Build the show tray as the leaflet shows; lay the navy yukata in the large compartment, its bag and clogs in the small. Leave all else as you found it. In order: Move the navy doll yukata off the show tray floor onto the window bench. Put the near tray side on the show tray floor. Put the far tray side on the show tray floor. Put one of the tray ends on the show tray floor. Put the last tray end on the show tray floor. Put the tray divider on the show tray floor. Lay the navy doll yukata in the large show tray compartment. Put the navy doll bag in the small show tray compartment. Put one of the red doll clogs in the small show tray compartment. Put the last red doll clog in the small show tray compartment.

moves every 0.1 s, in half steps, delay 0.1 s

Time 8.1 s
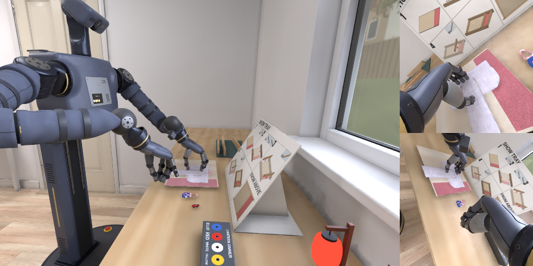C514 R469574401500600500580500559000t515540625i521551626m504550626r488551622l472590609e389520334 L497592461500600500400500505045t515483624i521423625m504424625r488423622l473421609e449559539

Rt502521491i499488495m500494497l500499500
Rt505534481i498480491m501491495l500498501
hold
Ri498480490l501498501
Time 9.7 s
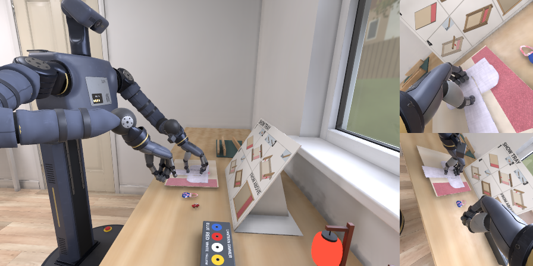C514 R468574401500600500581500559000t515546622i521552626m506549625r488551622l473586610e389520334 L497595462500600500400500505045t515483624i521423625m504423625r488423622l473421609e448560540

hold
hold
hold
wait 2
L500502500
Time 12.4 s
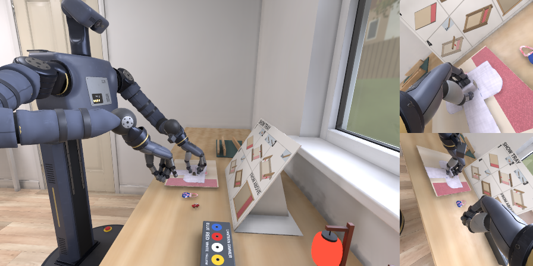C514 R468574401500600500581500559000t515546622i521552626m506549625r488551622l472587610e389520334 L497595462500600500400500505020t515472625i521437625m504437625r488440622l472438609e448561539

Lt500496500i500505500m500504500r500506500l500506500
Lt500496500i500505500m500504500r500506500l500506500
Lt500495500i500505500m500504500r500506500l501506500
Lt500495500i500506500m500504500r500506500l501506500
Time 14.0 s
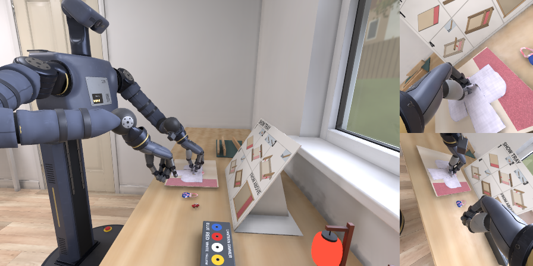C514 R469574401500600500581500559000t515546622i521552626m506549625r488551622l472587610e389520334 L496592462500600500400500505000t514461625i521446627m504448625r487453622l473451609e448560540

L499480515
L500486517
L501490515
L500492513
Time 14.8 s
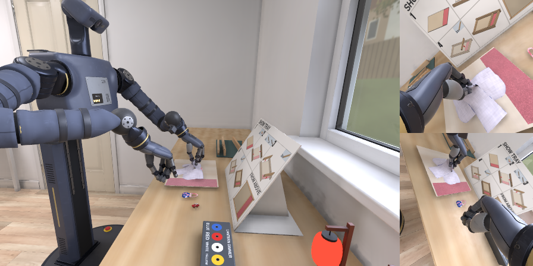C514 R469574401500600500581500559000t515546622i521552626m506549625r488551622l472587610e389520334 L497587467500600500400500505000t514461625i522447626m503448625r487453622l473451609e449558544

hold
L499504504
L500510506
L502518511
L505522517
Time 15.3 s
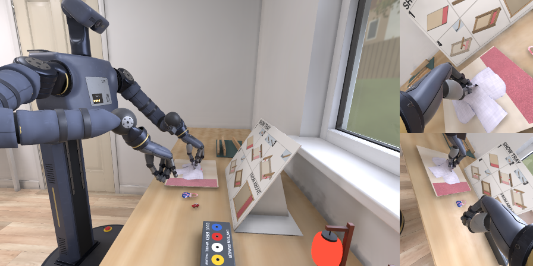C514 R469574401500600500581500559000t515546622i521552626m506549625r488551622l472587610e389520334 L497588468500600500400500505000t514461625i522447626m503448625r487453622l473451609e448558545

L503522527
L502518535
L501510539
L500504540e489486541
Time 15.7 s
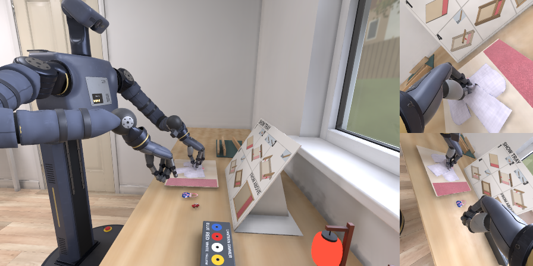C514 R469574401500600500581500559000t515546622i521552626m506549625r488551622l472587610e389520334 L497593474500600500400500505000t514461625i522447626m503448625r487453622l473451609e445558550

L501502543
L501502543
L501500543
L503500546
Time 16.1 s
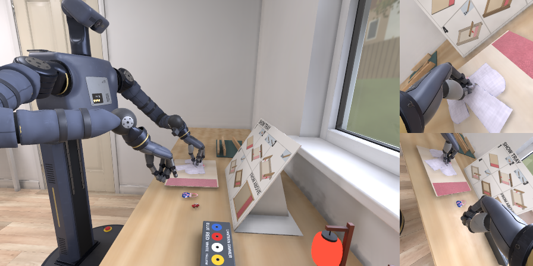C514 R469574401500600500581500559000t515546622i521552626m506549625r488551622l472587610e389520334 L498593484500600500400500505000t514461625i522447626m503448625r487453622l473451609e443556559

L503500546
L501502543
L502504541
L502504541
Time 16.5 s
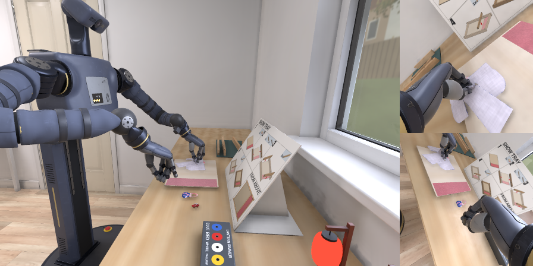C514 R469574401500600500581500559000t515546622i521552626m506549625r488551622l472587610e389520334 L498593493500600500400500505000t514460625i522447626m503448625r487453622l473451609e439552567

L501502539
L501500532
L502500524
L502500513
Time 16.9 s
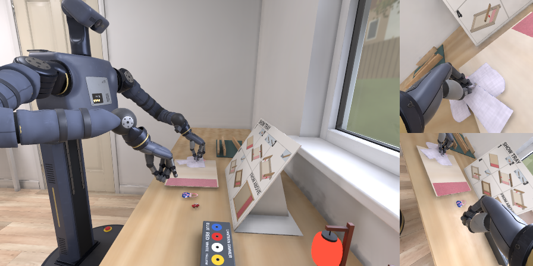C514 R469574401500600500581500559000t515546622i521552626m506549625r488551622l472587610e389520334 L499594501500600500400500505000t514460625i522447626m503448625r487453622l473451609e436548574

hold
hold
hold
L502500507
L501500515
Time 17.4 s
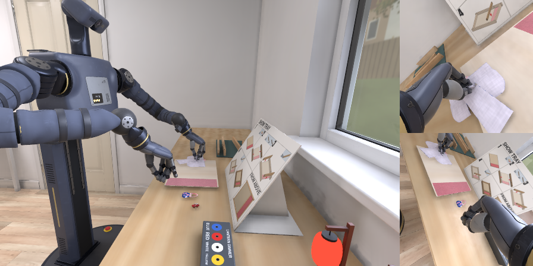C514 R469574401500600500581500559000t515546622i521552626m506549625r488551622l472587610e389520334 L499594502500600500400500505000t514460625i522447626m503448625r487453622l473451609e435547575

L501500526e494478523
L500500534
L502500541
L500500547
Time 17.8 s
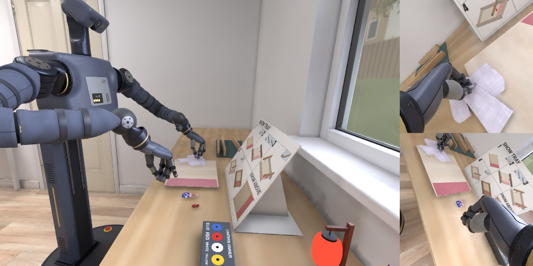C514 R469574401500600500581500559000t515546622i521552626m506549625r488551622l472587610e389520334 L499594508500600500400500505000t514460625i522447626m503448625r487453622l473451609e434543579

L501500549
L502502547
L502504547
L503504550
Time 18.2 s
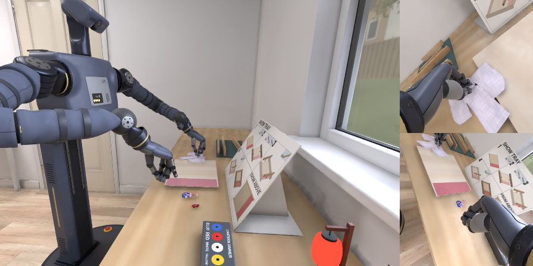C514 R469574401500600500581500559000t515546622i521552626m506549625r488551622l472587610e389520334 L500594519500600500400500505000t514460625i522447626m503448625r487453622l473451609e430536586

L505504551
L505504551
L503504550
L503504550
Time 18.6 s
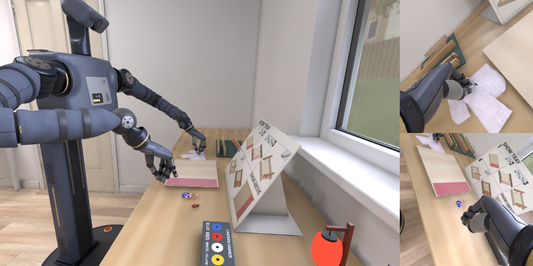C514 R469574401500600500581500559000t515546622i521552626m506549625r488551622l472587610e389520334 L500595530500600500400500505000t514460625i522447626m503448625r487453622l473451609e427528592

L504502548
L502500547
L501500543
L502502535
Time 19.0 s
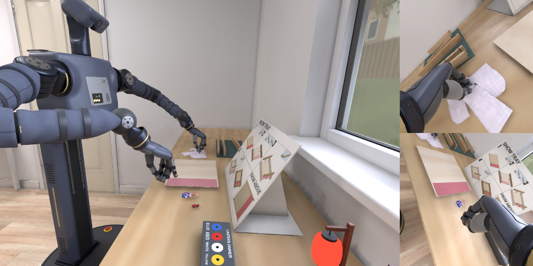C514 R469574401500600500581500559000t515546622i521552626m506549625r488551622l472587610e389520334 L501596541500600500400500505000t514460625i522447626m503448625r487453622l473451609e424520596

L502502524
L500502517
L498500510
L499500504
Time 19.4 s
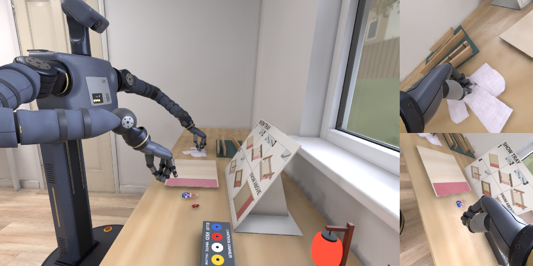C514 R469574401500600500581500559000t515546622i521552626m506549625r488551622l472587610e389520334 L501596546500600500400500505000t514460625i522447626m503448625r487453622l473451609e423516598

hold
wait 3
L500502500
hold
L500502500
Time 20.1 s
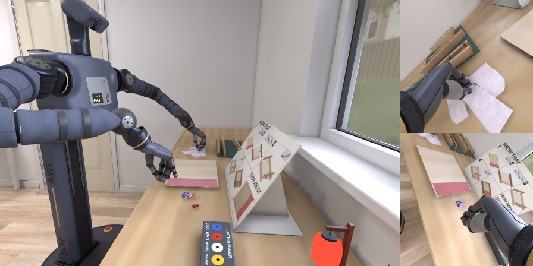C514 R469574401500600500581500559000t515546622i521552626m506549625r488551622l472587610e389520334 L501596546500600500400500505000t514460625i522447626m503448625r487453622l473451609e423516598

L500502500
hold
L498502499
L498504499
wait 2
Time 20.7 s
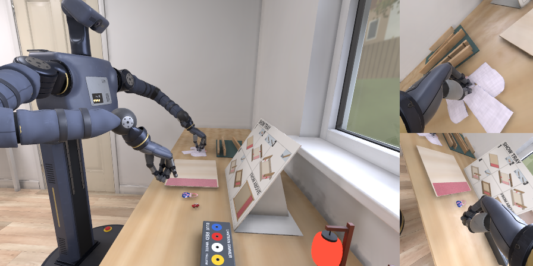C514 R469574401500600500581500559000t515546622i521552626m506549625r488551622l472587610e389520334 L501597546500600500400500505000t514460625i522447626m503448625r487453622l473451609e423516598

hold
Lt505467483i497520491m501508496r500498500l499498500
Lt503488494i499501499m501495499r499489501l497488502
Lt501513499i499483499m500480500r499478502l498476501
Lt501523500i499478499m500477500r499473500l501475499
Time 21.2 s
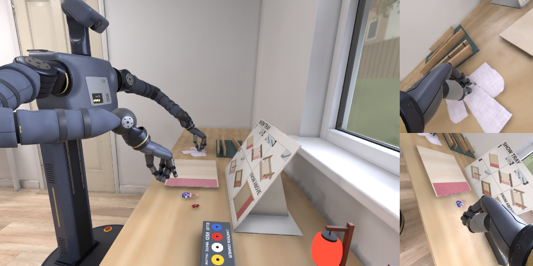C514 R469574401500600500581500559000t515546622i521552626m506549625r488551622l472587610e389520334 L501597546500600500400500505000t514459624i522444627m504445625r487446623l471444611e423516598

Lt500528501i499478498m500481500r501480499
Lt500515500i500489499r501491498l502492499
Lt500504500m500498500l500496500
Ll500498500
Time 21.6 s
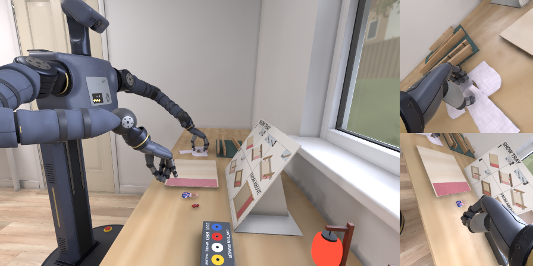C514 R469574401500600500581500559000t515546622i521552626m506549625r488551622l472587610e389520334 L501597546500600500400500505047t515484624i521423625m504423625r487423622l472422609e423516598

Li500501500
L500502500
hold
L500502500
L500502500
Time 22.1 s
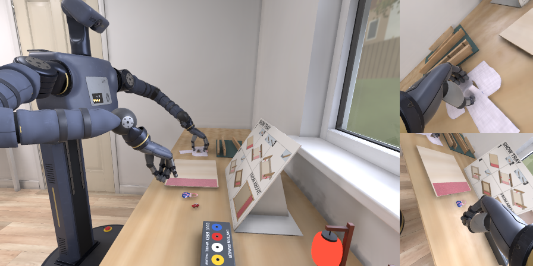C514 R469574401500600500581500559000t515546622i521552626m506549625r488551622l472587610e389520334 L501597546500600500400500505045t515483624i521423625m504424625r487423622l472421609e423516598

L500502500
L500504500
hold
Lm501499500
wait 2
L500492500
L499482502t500499500
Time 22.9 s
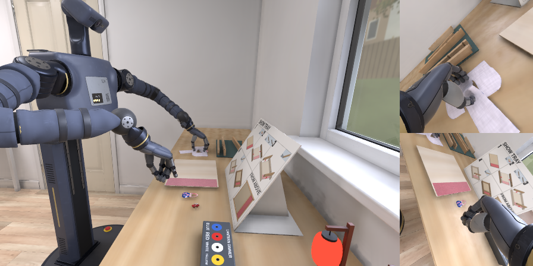C514 R469574401500600500581500559000t515546622i521552626m506549625r488551622l472587610e389520334 L501598546500600500400500505045t515484624i521423625m504423625r487423622l472421609e423517598

L499466502
L501452503m499500500
L511444510
L522444521
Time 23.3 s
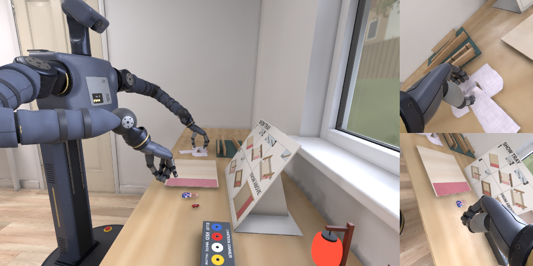C514 R469574401500600500581500559000t515546622i521552626m506549625r488551622l472587610e389520334 L501591546500600500400500505045t515483624i521423625m504423625r487423622l472421609e422511599

L536458534
L549478546
L554486549
L553488549500502500500
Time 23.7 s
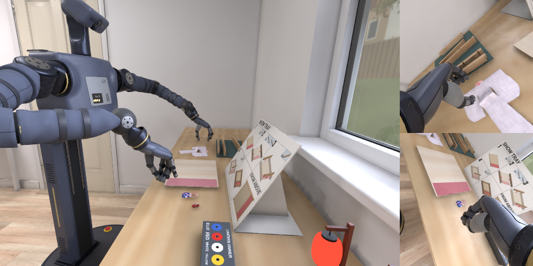C514 R469574401500600500581500559000t515546622i521552626m506549625r488551622l472587610e389520334 L509582553500600500400500505045t515483624i521423625m504423625r487423622l472421609e423507599

L551488548
L551488548
L553490549
L553492547
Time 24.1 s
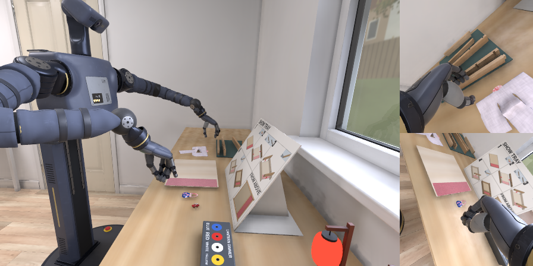C514 R469574401500600500581500559000t515546622i521552626m506549625r488551622l472587610e389520334 L520579564499600500400499506045t515483624i521423625m504423625r487423622l472421609e425511598

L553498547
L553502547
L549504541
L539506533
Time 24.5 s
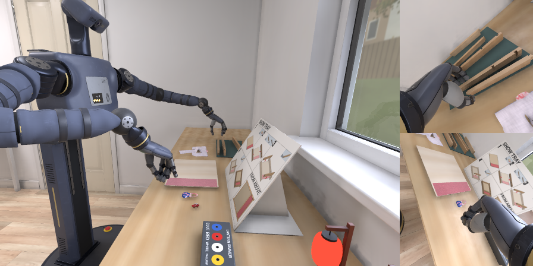C514 R469574401500600500581500559000t515546622i521552626m506549625r488551622l472587610e389520334 L531579573499600500400499506045t515483624i521423625m504423625r487423622l472421609e431519594

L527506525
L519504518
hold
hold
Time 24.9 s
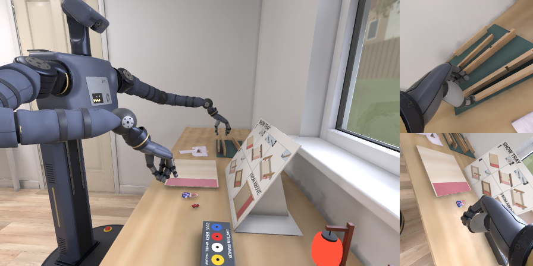C514 R469574401500600500581500559000t515546622i521552626m506549625r488551622l472587610e389520334 L539580580499600500400499506045t515483624i521423625m504423625r487423622l472421609e436523590

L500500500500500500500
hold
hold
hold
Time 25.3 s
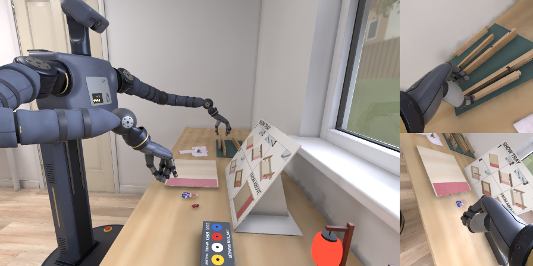C514 R469574401500600500581500559000t515546622i521552626m506549625r488551622l472587610e389520334 L539580580499600500400499506045t515483624i521423625m504423625r487423622l472421609e437524589

L508500496t500495500i500504500m500505500r500505500l500504500
L517500489500498500500
L526502480500496500500i500504500m500505500l500505500
L537502473500496500500t500496499i500501500m501500500
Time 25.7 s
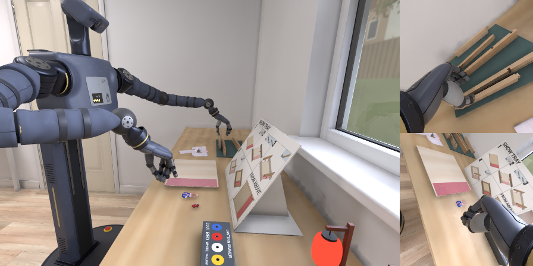C514 R469574401500600500581500559000t515546622i521552626m506549625r488551622l472587610e389520334 L541580579500600500400500506038t515479624i521426625m504427625r487427622l472424609e438525588

L548502466500496500500t500489498i500505500m500502500l500501500
L556504463500494500500t500499500i500500501m500501500
L561504460501492498500t500494499i500503500m500503500
L559504460501494498500t500506501i500499500m500499500
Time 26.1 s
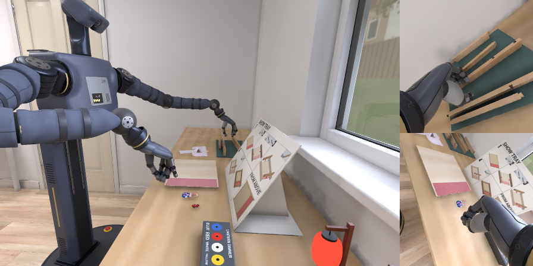C514 R469574401500600500581500559000t515546622i521552626m506549625r488551622l472587610e389520334 L551581573499600499400499502028t515472623i521430625m504429625r487428622l472426609e448529579

L551508465502496501500m500499500
L537514473502496501500
L520520486501496498500
L507522498
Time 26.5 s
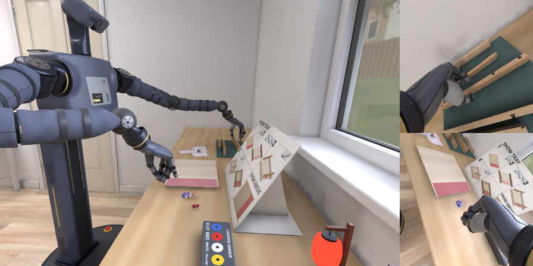C514 R469574401500600500581500559000t515546622i521552626m506549625r488551622l472587610e389520334 L562583565499600500400499498033t515477624i521429625m504429625r487428622l472426609e459529566

L499514504
hold
hold
hold
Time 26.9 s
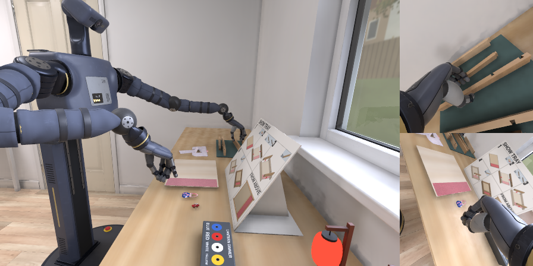C514 R469574401500600500581500559000t515546622i521552626m506549625r488551622l472587610e389520334 L563586565500600500400500497034t515478624i521429625m504429625r487428622l472426609e460530565

L500508500
L502516501
L502520501
L502518501
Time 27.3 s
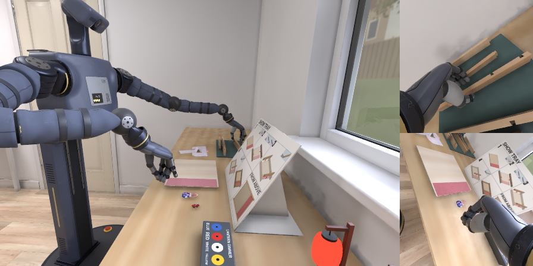C514 R469574401500600500581500559000t515546622i521552626m506549625r488551622l472587610e389520334 L563588565500600500400500497034t515478624i521429625m504429625r487428622l472426609e460531564

L500518500
L499516497
L498518499
L499518502
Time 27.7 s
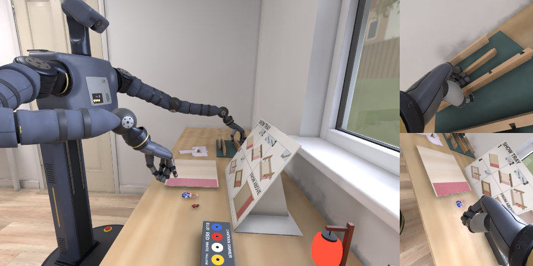C514 R469574401500600500581500559000t515546622i521552626m506549625r488551622l472587610e389520334 L563592565500600500400500497034t515478624i521429625m504429625r487428622l472426609e460532562

L500512500
hold
hold
hold
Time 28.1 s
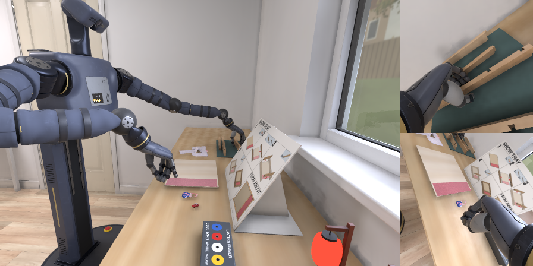C514 R469574401500600500581500559000t515546622i521552626m506549625r488551622l472587610e389520334 L563594565500600500400500497034t515478624i521429625m504429625r487428622l472426609e461532561

Lt500495500i500505500m500505500r500505500l500505500
hold
Li500505500m500505500r500505500l500505500
Lt500496500i500505500m500505500r500505500l500505500
Lt500496500i500505500m500505500r500505500l500506500
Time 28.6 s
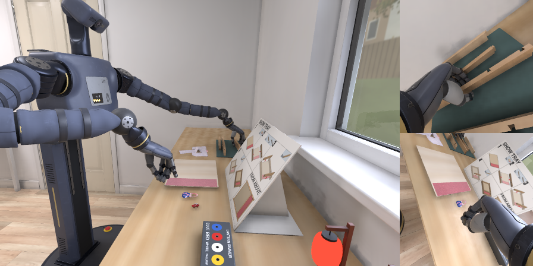C514 R469574401500600500581500559000t515546622i521552626m506549625r488551622l472587610e389520334 L563594565500600500400500497025t515473624i521434625m504434625r487433622l472431609e461532561

Li500505500m500505500r500505500l500506500
Lt500496500i500505500m500505500r500505500l500506500
Lt499496500i500505500m500505500r500505500l501506500
Lt499496500i500505500m500505500r500505500l501506500
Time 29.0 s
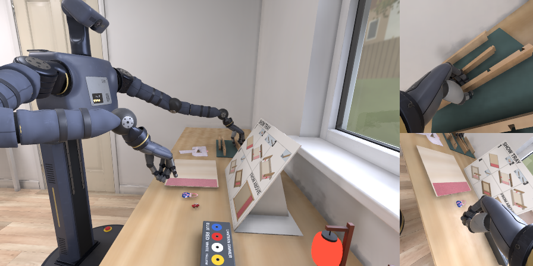C514 R469574401500600500581500559000t515546622i521552626m506549625r488551622l472587610e389520334 L563594565500600500400500497014t516469624i521440625m504440625r487439622l472438609e461532561

Lt500496500i500505500m500505500r500505500l500506500
Lt501494498i500503499m500501499r500506500
Lt502480493i499509496m500504498r501503499
Lt504467485i499515493m501506496r501505498l501502499
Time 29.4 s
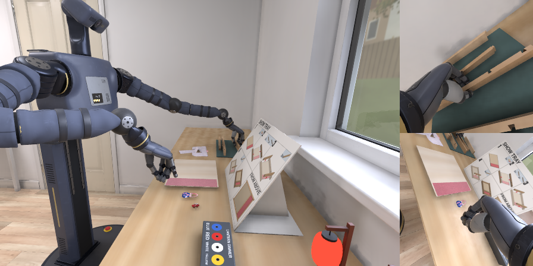C514 R469574401500600500581500559000t515546622i521552626m506549625r488551622l472587610e389520334 L563594565500600500400500497009t515468625i521444626m504444626r487445622l472445610e461532561

Lt504465483i499519491m501508496r501505498
Lt503466483i499521490m501509495r500504498l501502499
Lm500509496l500501500
Lr500504498
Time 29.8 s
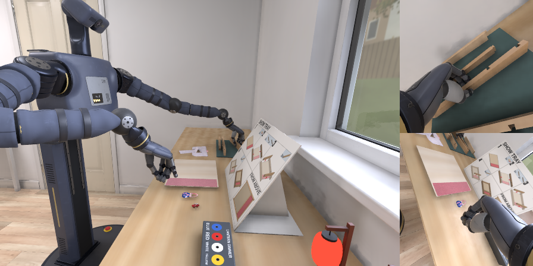C514 R469574401500600500581500559000t515546622i521552626m506549625r488551622l472587610e389520334 L563594565500600500400500497006t518465624i524443626m505444624r488446622l473447609e461532561

Li502522490r501502499
hold
Lt501468484i502524489l500501500
Lt498467484i497522490r500501500
